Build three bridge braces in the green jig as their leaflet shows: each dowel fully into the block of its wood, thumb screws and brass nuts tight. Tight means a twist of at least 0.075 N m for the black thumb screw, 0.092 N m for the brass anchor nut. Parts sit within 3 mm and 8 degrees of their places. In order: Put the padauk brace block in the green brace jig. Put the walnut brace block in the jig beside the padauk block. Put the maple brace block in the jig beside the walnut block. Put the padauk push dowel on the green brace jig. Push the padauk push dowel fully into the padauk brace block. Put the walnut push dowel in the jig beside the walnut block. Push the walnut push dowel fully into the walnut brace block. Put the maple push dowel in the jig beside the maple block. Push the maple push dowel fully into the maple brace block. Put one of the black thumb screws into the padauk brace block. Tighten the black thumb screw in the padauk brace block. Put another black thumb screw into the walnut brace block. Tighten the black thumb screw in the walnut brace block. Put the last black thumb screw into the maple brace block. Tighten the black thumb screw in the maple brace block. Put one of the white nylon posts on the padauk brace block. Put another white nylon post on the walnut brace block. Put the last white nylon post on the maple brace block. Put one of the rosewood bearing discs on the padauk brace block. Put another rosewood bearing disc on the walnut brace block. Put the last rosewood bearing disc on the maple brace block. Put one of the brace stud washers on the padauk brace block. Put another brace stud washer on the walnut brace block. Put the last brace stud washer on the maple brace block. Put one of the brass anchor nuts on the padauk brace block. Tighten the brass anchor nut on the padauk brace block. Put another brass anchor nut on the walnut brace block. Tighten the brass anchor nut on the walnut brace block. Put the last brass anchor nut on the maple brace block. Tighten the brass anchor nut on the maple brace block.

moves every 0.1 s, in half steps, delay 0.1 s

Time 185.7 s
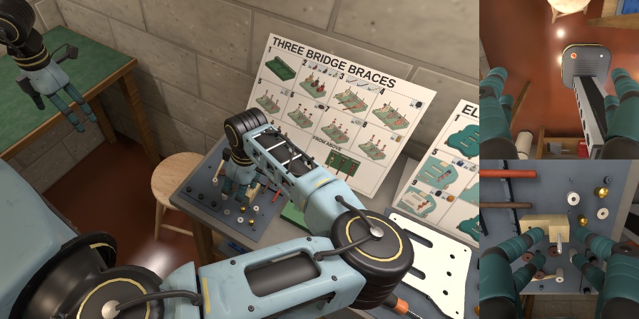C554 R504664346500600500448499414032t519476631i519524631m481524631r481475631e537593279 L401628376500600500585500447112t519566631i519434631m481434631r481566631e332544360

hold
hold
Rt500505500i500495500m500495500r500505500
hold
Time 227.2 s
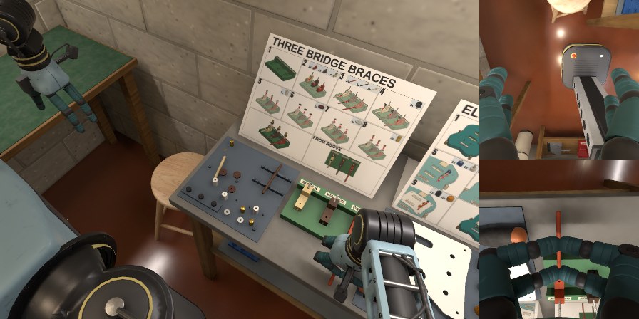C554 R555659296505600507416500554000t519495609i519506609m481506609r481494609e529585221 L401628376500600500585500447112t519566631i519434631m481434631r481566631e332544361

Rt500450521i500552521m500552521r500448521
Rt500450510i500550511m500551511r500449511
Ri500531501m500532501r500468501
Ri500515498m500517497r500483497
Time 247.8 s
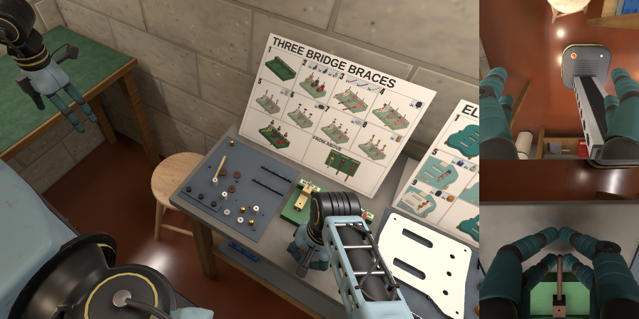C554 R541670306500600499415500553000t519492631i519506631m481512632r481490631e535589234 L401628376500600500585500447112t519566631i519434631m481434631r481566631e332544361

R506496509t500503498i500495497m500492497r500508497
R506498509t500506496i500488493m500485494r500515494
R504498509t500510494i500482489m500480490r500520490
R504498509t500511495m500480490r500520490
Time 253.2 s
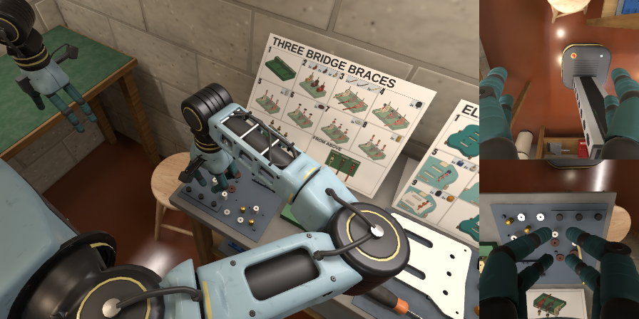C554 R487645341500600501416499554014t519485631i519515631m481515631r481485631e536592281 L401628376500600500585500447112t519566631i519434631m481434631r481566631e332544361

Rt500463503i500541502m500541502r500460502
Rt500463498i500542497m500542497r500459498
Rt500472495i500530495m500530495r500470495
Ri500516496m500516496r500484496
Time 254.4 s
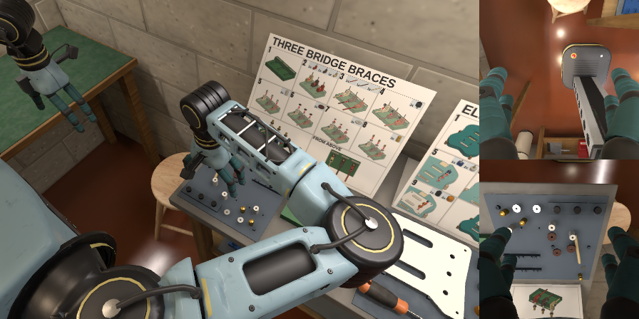C554 R488646346503600504414500550106t519439631i519561631m481561631r481439631e535592284 L401628376500600500585500447112t519566631i519434631m481434631r481566631e332544361

R514540622537478482500t500512500i500489500m500489500r500511500e476512548
R514558630541476481500t500512498i500489500m500489500r500511500e473520547
R514572624539476483500t500512490i500489495m500489495r500511495
R511580596534482487500t500515485i500489490m500489490r500511490
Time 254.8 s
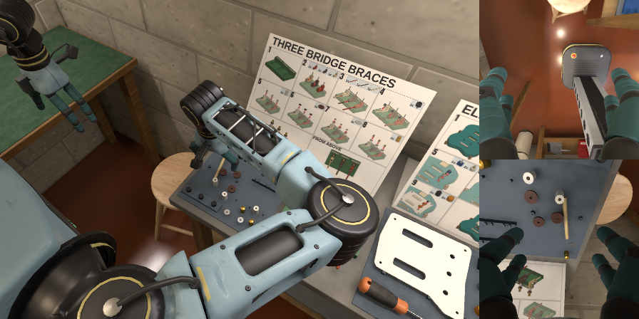C554 R490653366510597523408500540077t519455630i519548631m481548631r481452631e532594292 L401628376500600500585500447112t519566631i519434631m481434631r481566631e332544360

R508580566525486491500t500515484i500484484m500484484r500516484
R505568534t500512488i500485484m500485484r500515484
R503550514t500509492i500488487m500488487r500512487
R501528504t500508495i500492491m500492491r500508491
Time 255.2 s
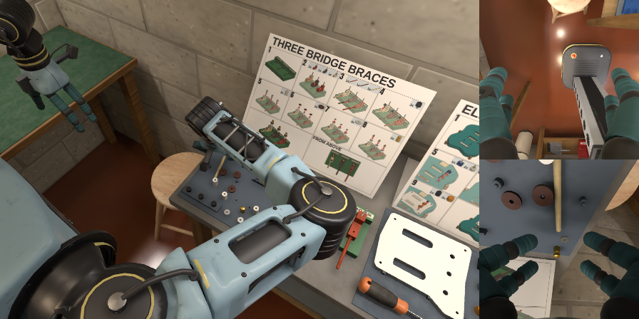C554 R492666377513593535406501533041t519473612i519530616m481530616r481470616e528600296 L401628377500600500585500447112t519566631i519434631m481434631r481566631e332544360

Rt500509498i500492495m500492495r500508495
Rt500506500i500491498m500491498r500509498
R500500498502500500500t500505500i500490499m500489499r500511499
Rt500505500i500495500m500495500r500505500
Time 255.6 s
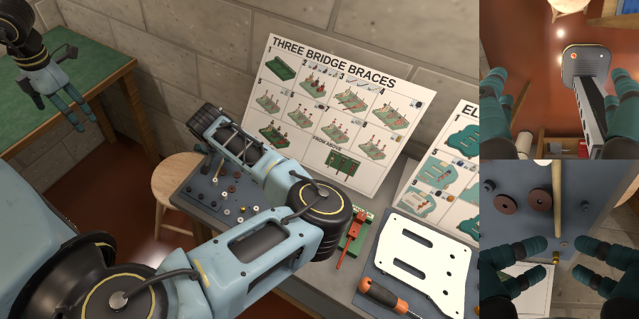C554 R492668378513592536405500533022t519482609i519520609m481520609r481480609e527602296 L401628376500600500585500447112t519566631i519434631m481434631r481566631e332544360

Ri500495500m500495500r500505500
Rt500502499i500498499m500498499r500502499
R502502498t500501500i500499500m500499500r500501500
R502506498t500503499i500496498m500496498r500504498
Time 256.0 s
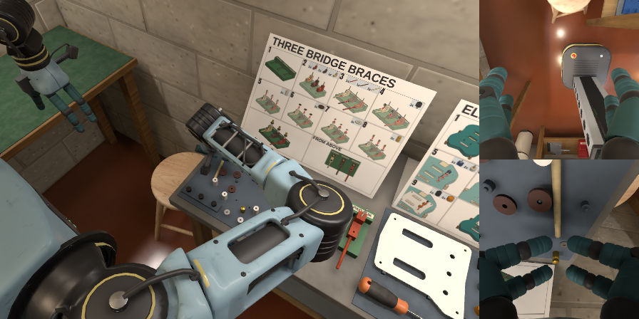C554 R492668378513592537405500533013t519486609i519515609m481515609r481485609e527602296 L401628376500600500585500447112t519566631i519434631m481434631r481566631e332544360

R502510498t500500501i500498500m500499500r500501500
R501512496500500502500t500499500
R501514496
R501514496
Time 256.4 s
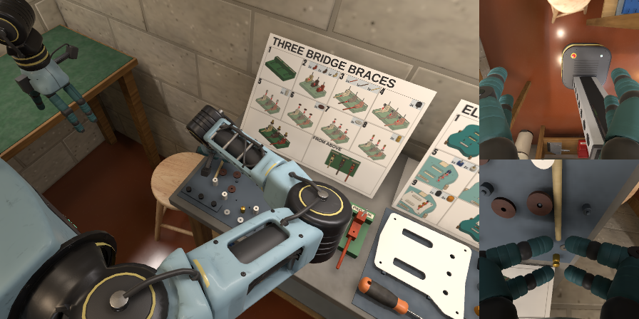C554 R492670378513592537405500533010t519487609i519513609m481513609r481487609e527603296 L401628376500600500585500447112t519566631i519434631m481434631r481566631e332544360

R502514498
R500514498
R500514498
R500512498
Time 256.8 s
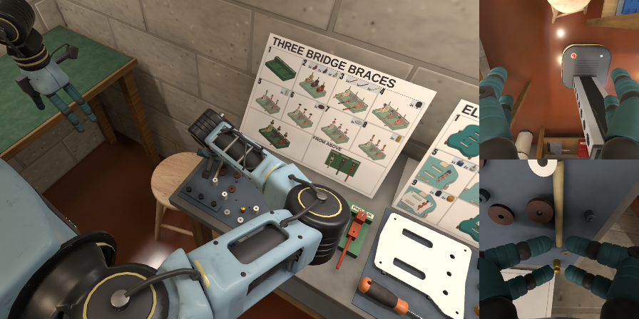C554 R492673378512592537405500533011t519486609i519513609m481514609r481486609e527604295 L401628376500600500585500447112t519566631i519434631m481434631r481566631e332544360

R500512498
R500512498
R502512498
R502512498
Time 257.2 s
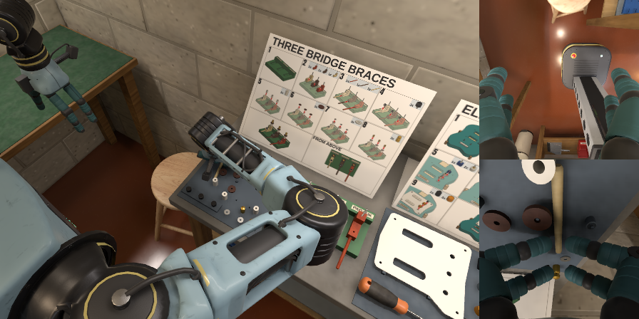C554 R492675378512592537405500533011t519486609i519513609m481514609r481486609e527605296 L401628376500600500585500447112t519566631i519434631m481434631r481566631e332544360

R502510498
hold
R500498498t500500501
Ri500501501
hold
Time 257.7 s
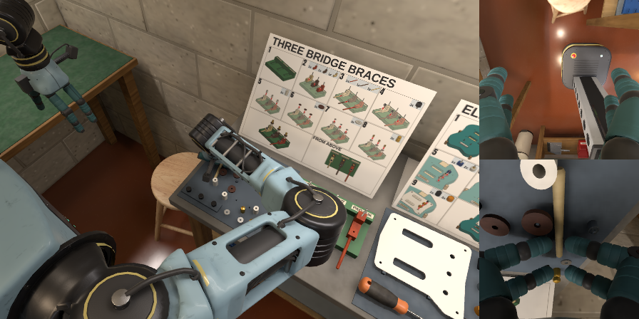C554 R492676378512592537405500533011t519486609i519513609m481514609r481486609e526606296 L401628376500600500585500447112t519566631i519434631m481434631r481566631e332544360

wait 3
Rt500505500i500495500m500495500r500505500
R500500498502500500500
Rt500505500i500495500
Rt500505500i500495500m500495500r500505500
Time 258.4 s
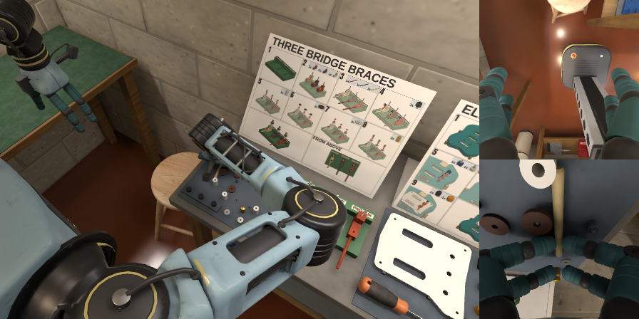C554 R492676378512592537405500533003t519491609i519510609m481510609r481490609e526606296 L401628376500600500585500447112t519566631i519434631m481434631r481566631e332544360

R502502498t500505500i500495500m500495500r500505500
R502502498t500501500i500499500m500498500r500502500
Rt500501498i500496497m500498498r500502498
Ri500496496m500498497r500502497
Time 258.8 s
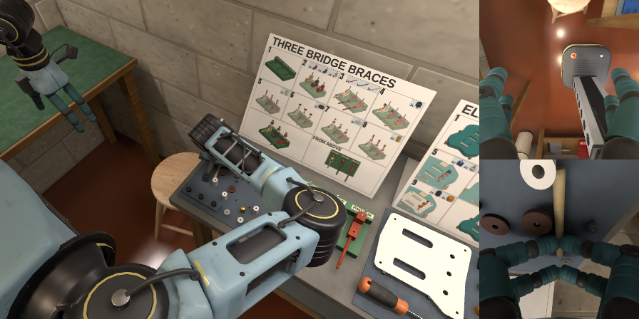C554 R492676378512592537405500533000t519493610i519508610m481507609r481493609e526606295 L401628376500600500585500447112t519566631i519434631m481434631r481566631e332544360

Rt500503498i500495497m500496497r500504497
hold
hold
R500498498500500498500
R500494498
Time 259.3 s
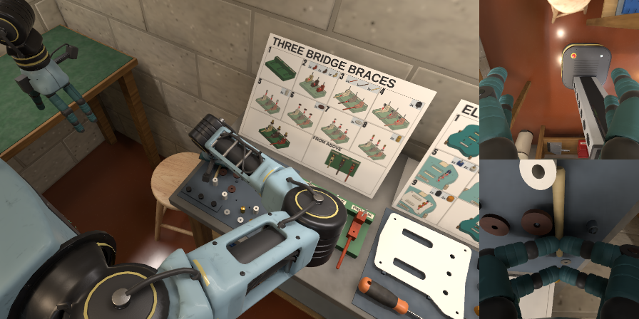C554 R492676378512592537405500533000t519493609i519507609m481506608r481494608e526606295 L401628376500600500585500447112t519566631i519434631m481434631r481566631e332544360

R500486498
R500480498
R500482498t500503498i500495497
R500488498
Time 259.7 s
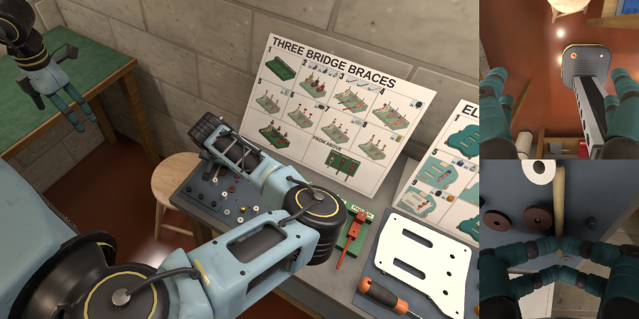C554 R492674378513592537405500533000t519493609i519507609m481506608r481494608e527605296 L401628377500600500585500447112t519566631i519434631m481434631r481566631e332544360

hold
hold
hold
R502488498
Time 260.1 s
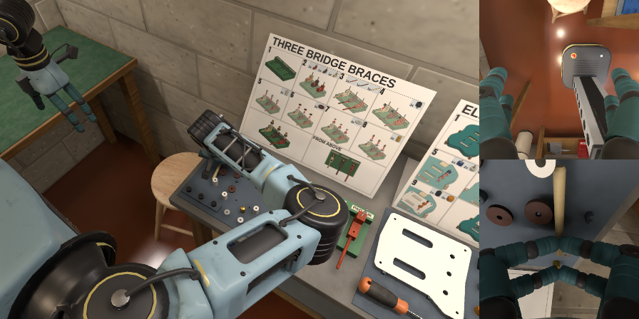C554 R492673378513592537405500533000t519493609i519507609m481506608r481494608e527605296 L401628376500600500585500447112t519566631i519434631m481434631r481566631e332544360

R503476493
R516462480500502500500
R533452464500506500500
R560452438500510500500
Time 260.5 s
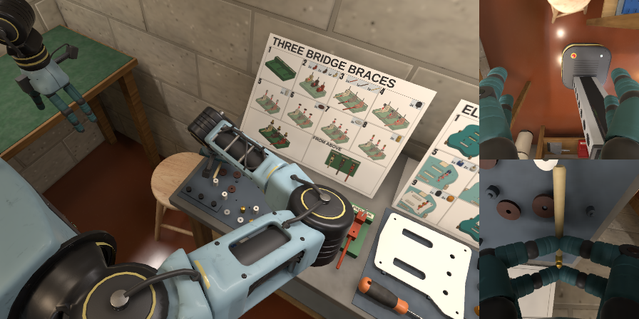C554 R493669376513592537406500533000t519493609i519507609m481506608r481494608e528603295 L401628377500600500585500447112t519566631i519434631m481434631r481566631e332544360

R581458413500512500500t500504498i500494496m500495497r500505497
R600466394500514500500t500505497i500493495m500495496r500505496
R608474385498516500500i500492494m500494495r500506495
R613484381498518500500t500506496i500491493m500493495r500507495e533464360
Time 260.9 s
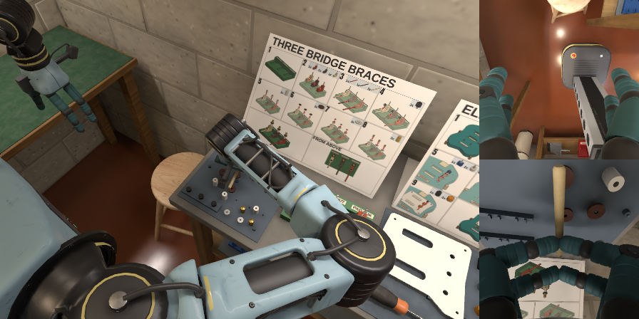C554 R507662363516592537408500539000t519494609i519507609m481506608r481494608e536599280 L401628376500600500585500447112t519566631i519434631m481434631r481566631e331544360

R613494379498518500500t500506495i500490492m500492494r500508494
R612506382498518500500
R604518385498516500500
R590532403500514500500m500493495r500507495
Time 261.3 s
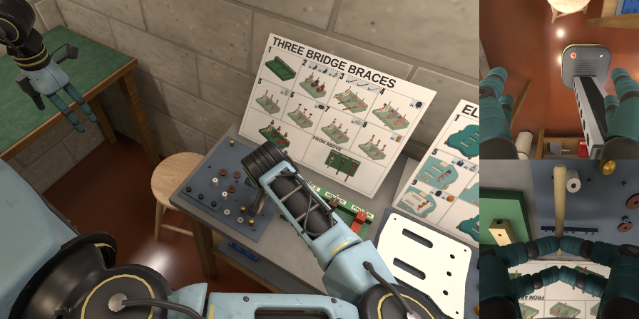C554 R525661344519592535412500548000t519494609i519507609m481505608r481495608e540594257 L401628376500600500585500447112t519566631i519434631m481434631r481566631e332544361

R569542424500510500500t500504497i500493495m500495497r500505497
R543544452t500503499i500495497m500498499r500502499
R521538475498504498500t500503498
R506526490i500495496m500497498r500503498
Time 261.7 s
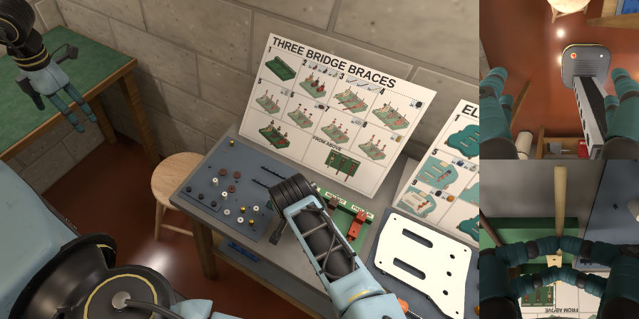C554 R536668332520592534415500553000t519494609i519507610m481506608r481494608e538592243 L401628376500600500585500447112t519566631i519434631m481434631r481566631e332544361

hold
hold
hold
hold
R500500498502500500500
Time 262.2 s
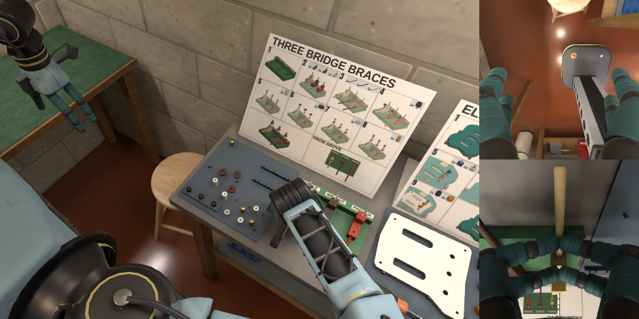C554 R536670331521592533415501553000t519494609i519507609m481506608r481494608e538593243 L401628376500600500585500447112t519566631i519434631m481434631r481566631e332544361

R502500500
R502500500502498500500
R502500502
R503500503
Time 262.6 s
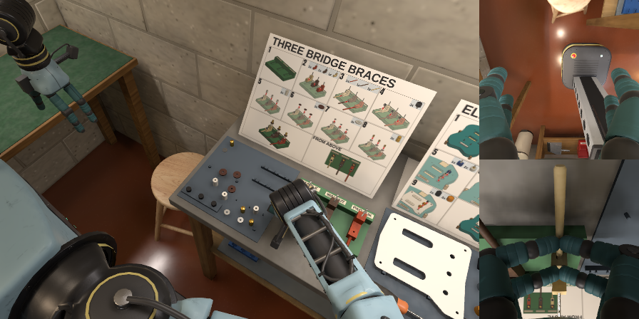C554 R537671331521592533415500553000t519494609i519507609m481506608r481494608e538593242 L401628376500600500585500447112t519566631i519434631m481434631r481566631e332544361

R504498507
R506498509
R506498511
R506498509
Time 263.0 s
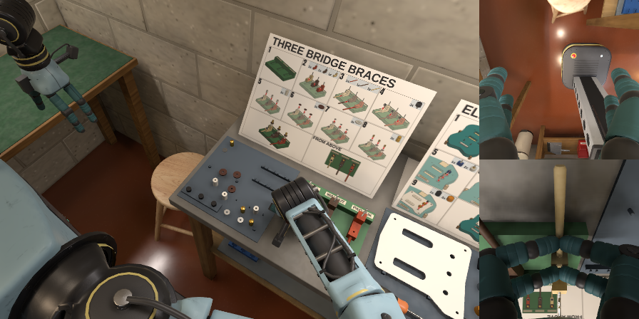C554 R538671333521592534415500553000t519494609i519507609m481506608r481494608e538593243 L401628376500600500585500447112t519566631i519434631m481434631r481566631e332544361

R506498509
R506498509
R504498509
R504498511
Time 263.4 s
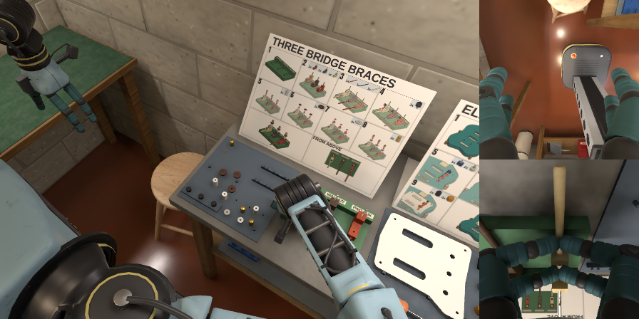C554 R539671335521592534415500553000t519494609i519507609m481506608r481494608e538594245 L401628376500600500585500447112t519566631i519434631m481434631r481566631e332544361

R506500511
R506500509
R506498509
R504498507502500500500
